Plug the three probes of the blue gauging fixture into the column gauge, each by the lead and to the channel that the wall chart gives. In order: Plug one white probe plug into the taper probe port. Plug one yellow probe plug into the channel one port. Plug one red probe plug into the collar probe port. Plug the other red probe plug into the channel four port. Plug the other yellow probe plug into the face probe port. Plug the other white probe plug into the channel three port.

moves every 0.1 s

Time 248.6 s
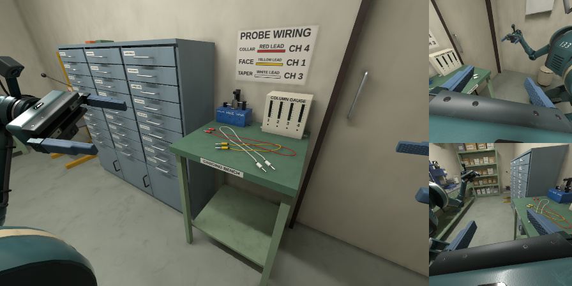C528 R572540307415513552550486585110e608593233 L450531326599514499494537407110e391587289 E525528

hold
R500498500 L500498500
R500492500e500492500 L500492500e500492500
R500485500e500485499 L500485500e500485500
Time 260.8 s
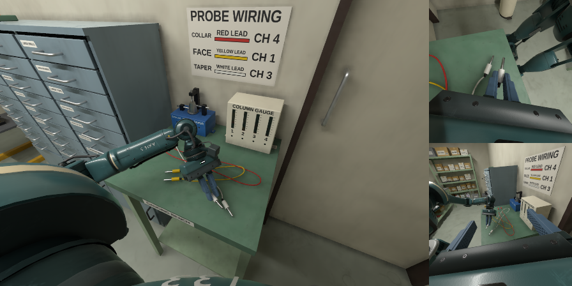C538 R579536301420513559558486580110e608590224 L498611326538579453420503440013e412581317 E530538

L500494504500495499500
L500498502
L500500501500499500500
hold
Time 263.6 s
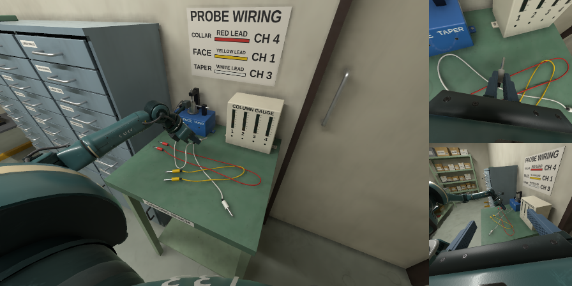C538 R579537301420513559558486580110e608590224 L481606388549579537558502418013e403573315 E530538

L487506525500481500500
L487506523501481500500
L487507521501480501500
L489508520500481500500
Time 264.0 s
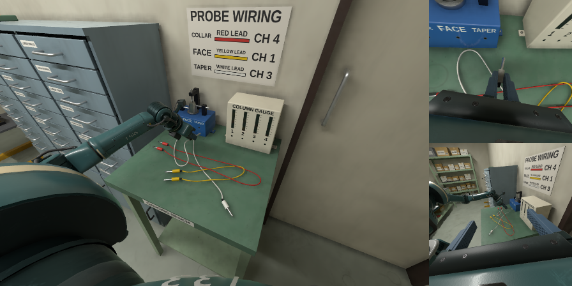C538 R579537301421513559558486580110e608590224 L475609398536579550579503439013e406576316 E530538

L490509519500483500500
L494509518500487500500
L499507518500491500500
L503503515500495500500
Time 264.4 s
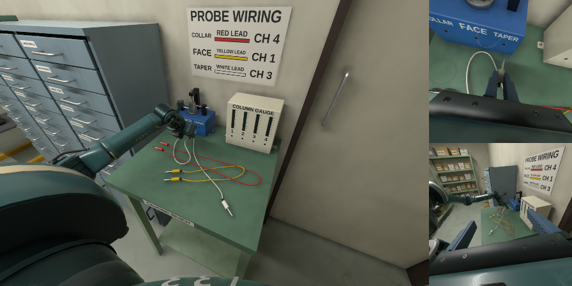C538 R579537301421513559558486580110e608590224 L472612405526579555589502455013e412579319 E530538

L504500510
L503499505
L501500502
hold
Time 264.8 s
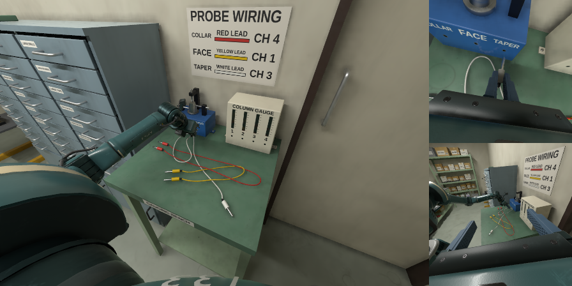C538 R579537301421513559558486580110e608590224 L474612409525579556590502457013e415580320 E530538

hold
L501499504
L502500509
L503500511
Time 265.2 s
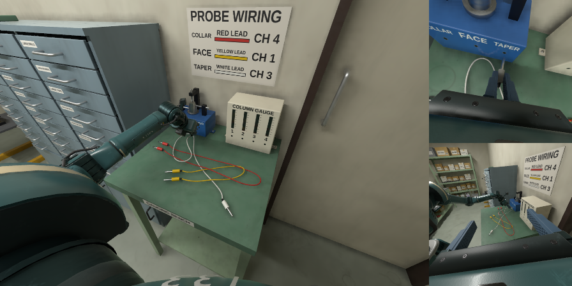C538 R579537301420513559558486580110e608590224 L474612411525579556590502457013e416580321 E530538

L504500510
L505499511
L507500513
L507499515501500501500
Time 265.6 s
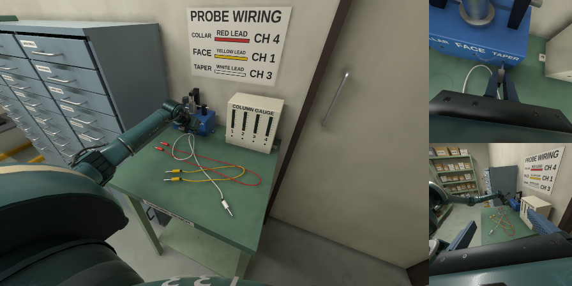C538 R579537301421513559558486580110e608590224 L476612416525579556590502457013e422580324 E530538

L507499515
L507499515
L507499515
L505499511502500499500
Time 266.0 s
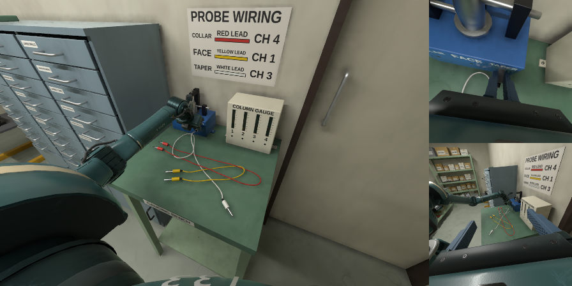C538 R579536301421513559558486580110e608590224 L478612421523580555590503457013e427578328 E530538

L503499507
L501499504
L499499500
L499498499
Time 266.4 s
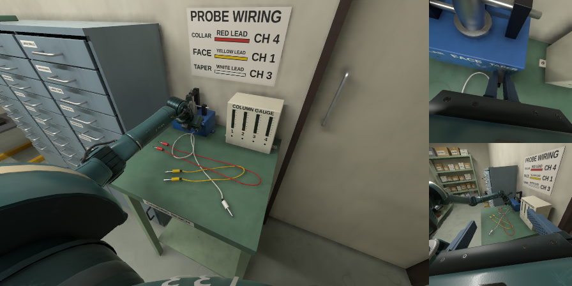C538 R579537301420513559558486580110e608590224 L478612420524580556590503457013e426579327 E530538

hold
hold
L500498500500500500515
hold
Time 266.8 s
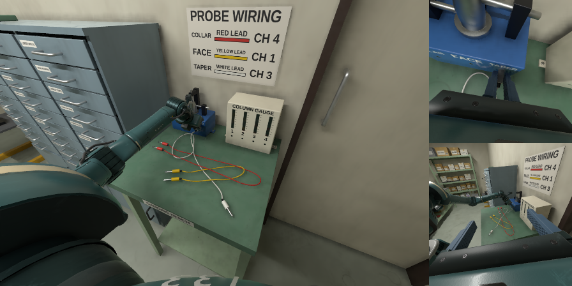C538 R579537301420513559558486580110e608590224 L478612420524579556590503457014e426579327 E530538

hold
L499501499
hold
hold
hold
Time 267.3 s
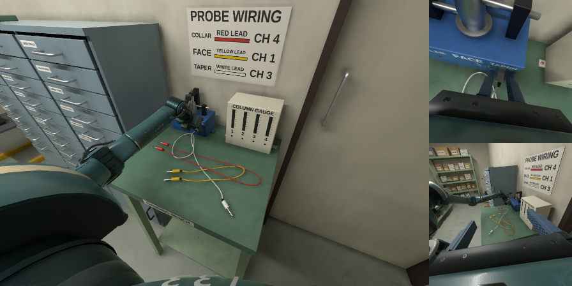C538 R579537301420513559558486580110e608590224 L478612420524579556590503457028e426579327 E530538

L498494496500497500500
L496486491500493500505
L494478483501488499500
L492473475501484500500
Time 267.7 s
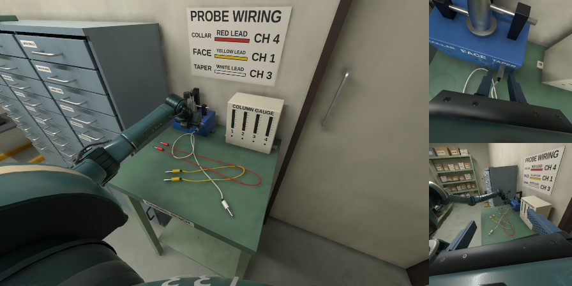C538 R579537301420513559558486580110e608590224 L476606416519579559594503467033e422578325 E530538

L490476468500481500500e487501493
L489480465500480500500e489502493
L490485464500480500500e492502494
L490488465499480500500
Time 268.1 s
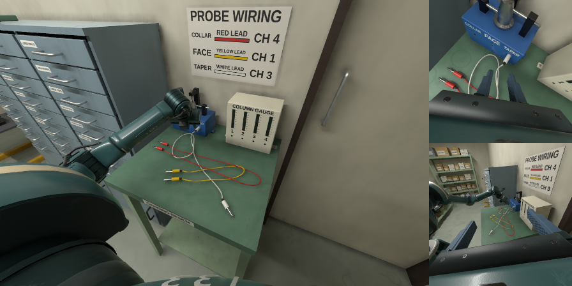C538 R579536301420513559558486580110e608590224 L472597401501578563600503495033e417578322 E530538

L492492464499480500500e494496499
L492495465500481500504e492489502
L492497466500480500500e495487504
L494499468499480500500e500489506
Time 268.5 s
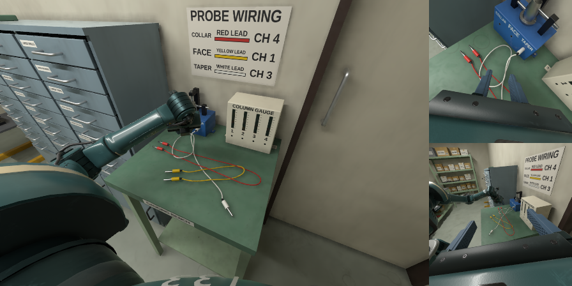C538 R579536301420513559558486580110e608590224 L468594385483578560597502524037e414575322 E530538

L497502471499480501500e505491508
L498505474499481501500e508492509
L500506477500482500500e507486510
L502507480500484500500e504472514
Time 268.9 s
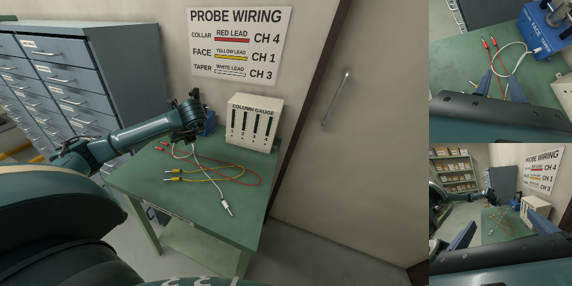C538 R579537301420513559558486580110e608590224 L468596374467578553586502551037e416571326 E530538

L502508481499483500500e504462517
L500510482499481500500e509463516
L500513483500480500500e513469514
L502515485500480500500e516478512
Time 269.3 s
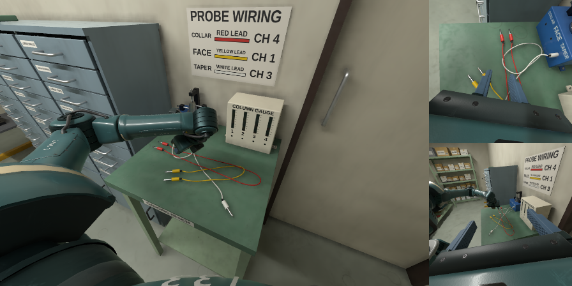C538 R579536301421513559558486580110e608590224 L469600366453578542569502572037e420555333 E530538

L503516486499481500500e518487510
L504517487499480500500e520492509
L503517489500481500500e518496507
L502515492500484500500e513501504
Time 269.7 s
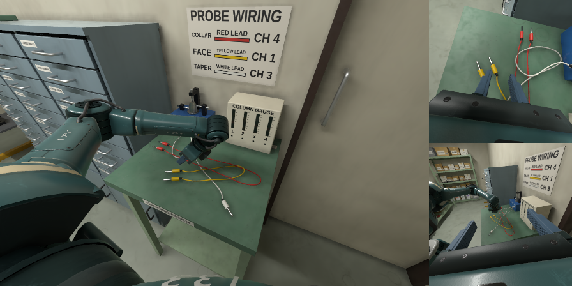C538 R579536301421513559558486580110e608590224 L470607360443577527545503589037e428551337 E530538

L501512495500488500500e511502503
L500509497500492500500e506500502
L500505499500496500500e503499501
hold
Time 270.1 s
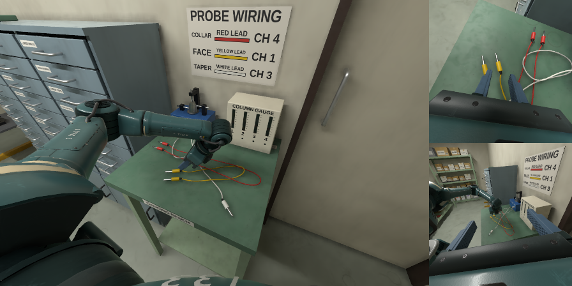C538 R579537301420513559558486580110e608590224 L470611359439577519533503594037e431552337 E530538

hold
hold
L494506502e495498499
L487513504500501500500e491496498
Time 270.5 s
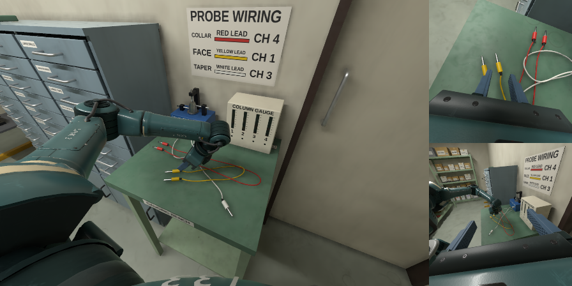C538 R579536301420513559558486580110e608590224 L469613359439577519533503594037e430551337 E530538

L482519506500503500500e489496497
L481522507500503499500e486502495
L486520505e490505496
L492515503500501500496
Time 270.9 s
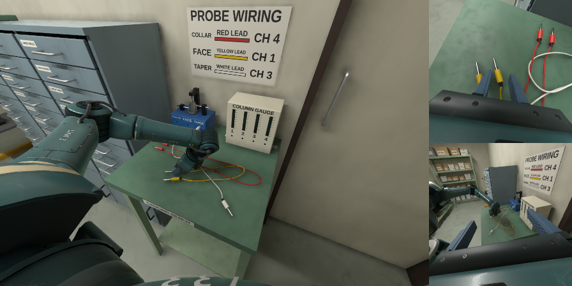C538 R579536301420513559558486580110e608590224 L462621362441578521536503593037e426551336 E530538

L498508501
L500505500
hold
hold
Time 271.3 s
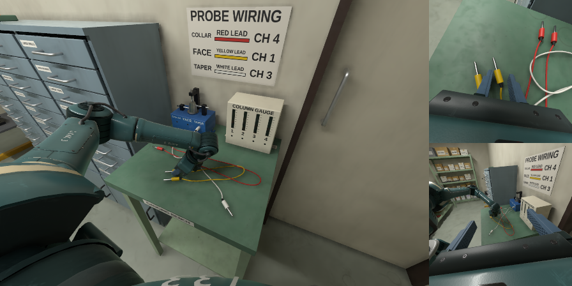C538 R579536301420513559558486580110e608590224 L462623362440577521536503593033e426552336 E530538

L500501500500500500467
hold
hold
hold
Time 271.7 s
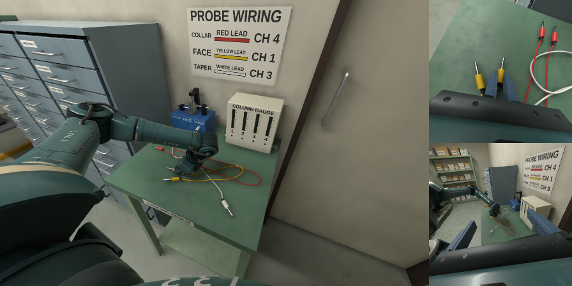C538 R579536301420513559558486580110e608590224 L462623362440577521536503593013e426552336 E530538

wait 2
L499499501
L500493501
L501485501500501500500
L504478503500506500500
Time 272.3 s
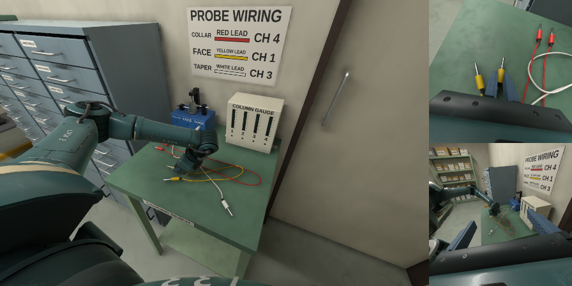C538 R579536301420513559558486580110e608590224 L462620362441577522537503593013e425551336 E530538

L508475506500512500500
L509479507500514500500
L508486505500512500500
L506491504500509500500
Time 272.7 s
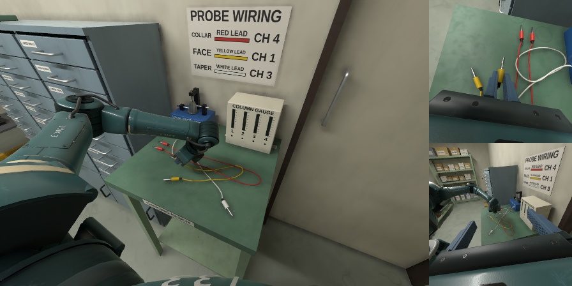C538 R579536301420513559558486580110e608590224 L465611364446578532553503585013e423547335 E530538

L504494503500506500500
hold
L501499501
hold
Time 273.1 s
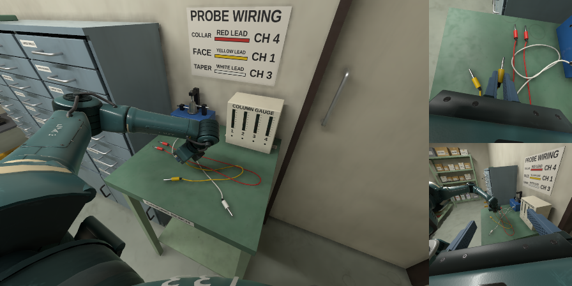C538 R579536301420513559558486580110e608590224 L466610365448578535558503582013e423547335 E530538

hold
L504498502500503500500
L508495506500507500500
L514492511500512500500
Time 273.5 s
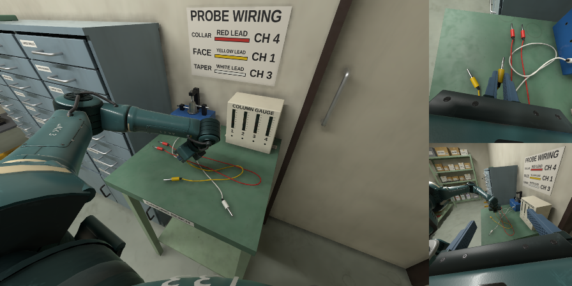C538 R579536301420513559558486580110e608590224 L468608367449578537562503579013e423546336 E530538

L519490515500516500500
L521491515500518500500
L521493515500519500500
L520496513500519500500
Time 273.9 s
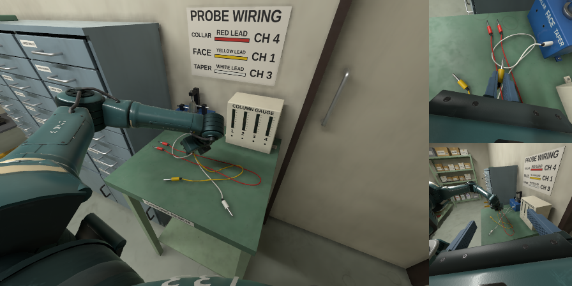C538 R579536301420513559558486580110e608590224 L476605373460578549580503560013e425544336 E530538

L521497511501520500500e502494501
L521498510501520500500
L522499509500519499500
L522500508500519499500
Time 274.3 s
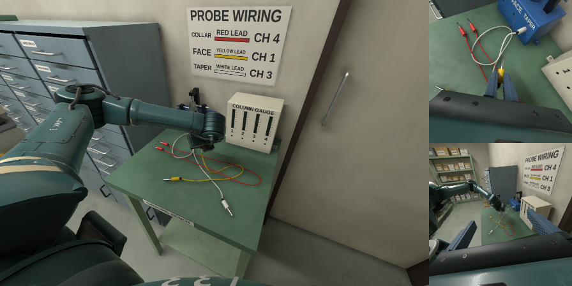C538 R579536301420513559558486580110e608589224 L485604378476577559594503534013e426542337 E530538

L522501508500519500500
L522502508500519500500
L522503507500519500500
L521504507500519500500
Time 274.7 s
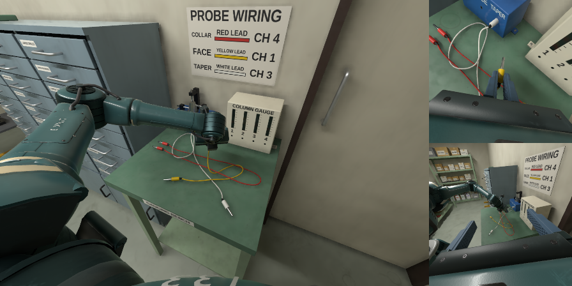C538 R579536301420513559558486580110e608589224 L495605381494577563600503506013e426543337 E530538

L520505507500519499500
L520507506500519499500e500499500
L520508506500519500500
L519509507500518500500
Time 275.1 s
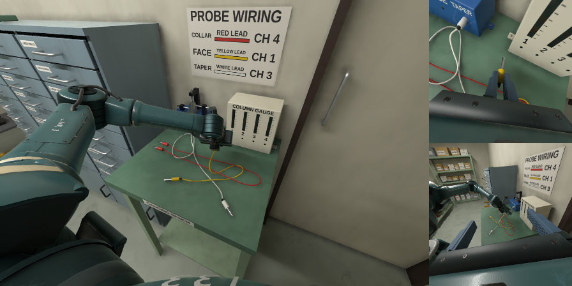C538 R579537301421513559558486580110e608590224 L504608384512577562597503477013e427543337 E530538

L517512508500517500500
L514510511500513499500
L511507513500508499500
L508503512500504500500
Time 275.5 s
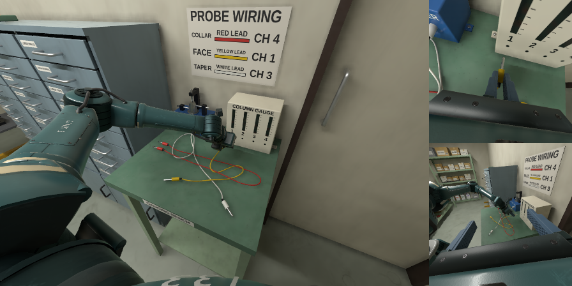C538 R579537301421513559558486580110e608590224 L510612389525578558591503458013e428545337 E530538

L506500510
L503499506
L501499502
hold
hold
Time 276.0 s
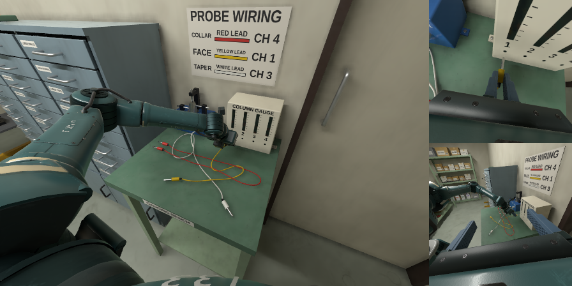C538 R579537301420513559558486580110e608590224 L512612392525578558590503457013e431545338 E530538

L502500504
L505500509
L505501510
L504500509
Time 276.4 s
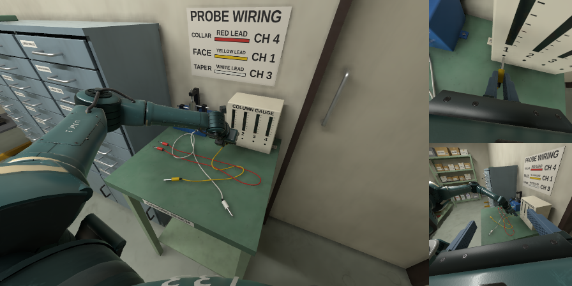C538 R579537301420513559558486580110e608590224 L513612395525578558590503457013e433545338 E530538

L505500511
L506500514e512498503
L508498516
L507498516
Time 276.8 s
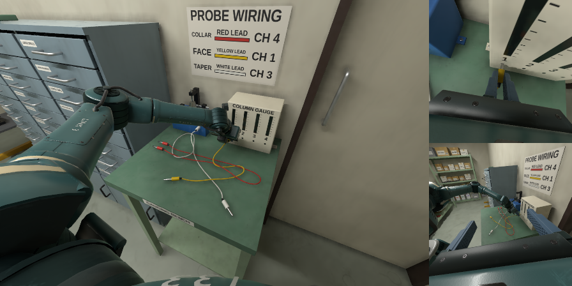C538 R579536301420513559558486580110e608589224 L516612400525578557590503457013e437545340 E530538

L507498514
L507499515
hold
hold
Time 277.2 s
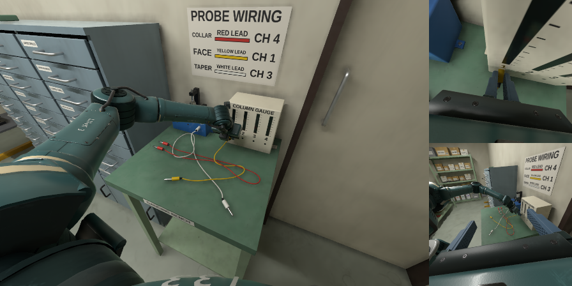C538 R579536301421513559558486580110e608589225 L517612403524579557590503457013e441545340 E530538

L501499503
L500499499
L500498498
hold
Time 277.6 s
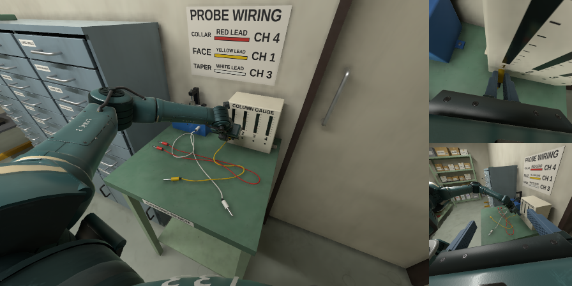C538 R579536301420513559558486580110e608589224 L517612402525578558590503457013e439545340 E530538

L500498499
hold
L500498499501500499515
hold
hold
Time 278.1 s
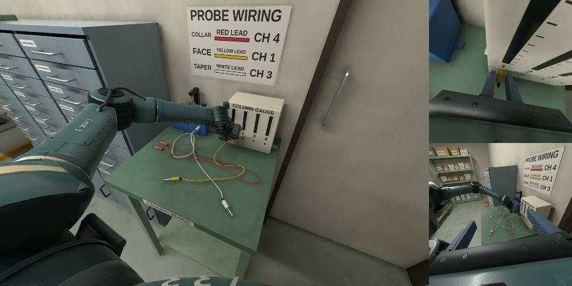C538 R579536301420513559558486580110e608589224 L517612402525577558590502457026e439545340 E530538

hold
hold
hold
L497493499500497500500
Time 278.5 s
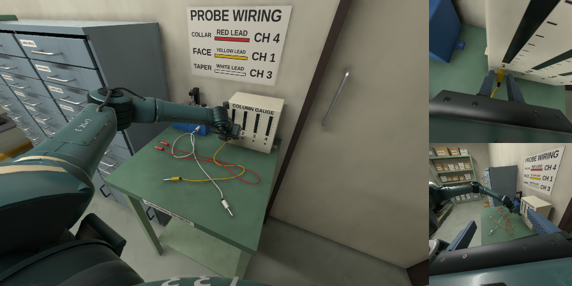C538 R579536301420513559558486580110e608589224 L516611402525577558591503458028e439545340 E530538

L492486499500493500500
L485479499500488500500
L478477499500483500500
L473481500500481500500e492487498
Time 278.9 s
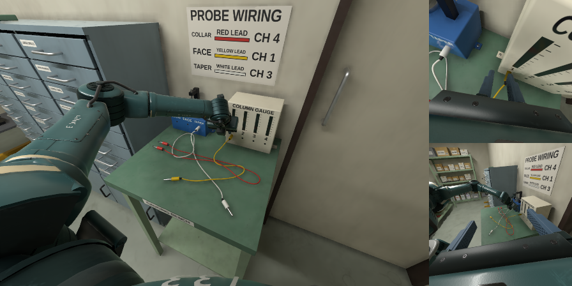C538 R579536301420513559558486580110e608589224 L509602401513577562597502477028e435542339 E530538

L470486502500481500500e492490498
L468491502501481500500
L467494502501480501500
L466497502500480501500
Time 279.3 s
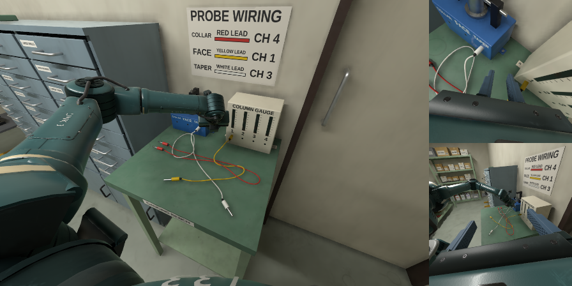C538 R579536301420513559558486580110e608590224 L497599402496577564600502503028e432540338 E530538

L466499502500480500500
L466501501500481500500
L466502501500481501500
L466503500501480501500
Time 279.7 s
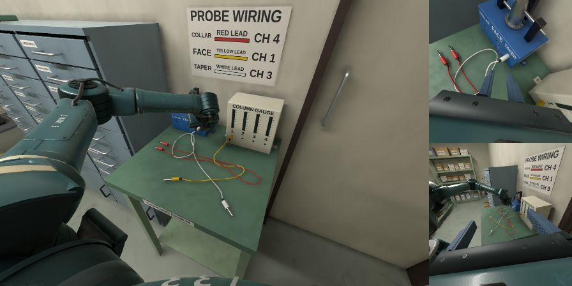C538 R579536301420513559558486580110e608590224 L480599403475576560593503535028e429540337 E530538

L466504499501480500500
L467506498500481500500e495500498
L468507497500481501500
L469508497500480501500
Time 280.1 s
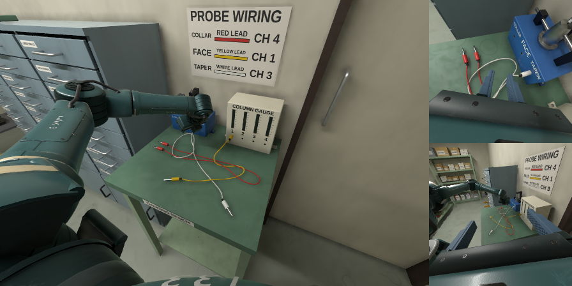C538 R579536301420513559558486580110e608590224 L466602401458576550579503561028e426541337 E530538

L470511497500480500500
L471512497500481500500
L472512497500481501500
L478512497500483501500
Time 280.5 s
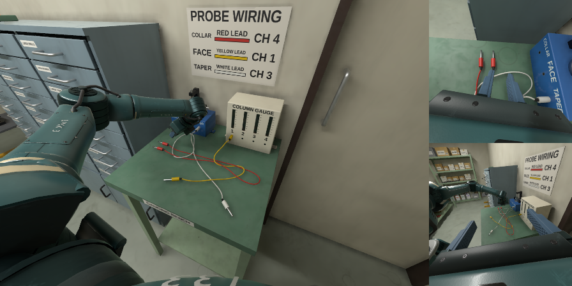C538 R579536301421513559558486580110e608590224 L454607400445575536558503582028e426544337 E530538

L483512496501485501500
L490509497501490500500
L495506499500494500500
hold
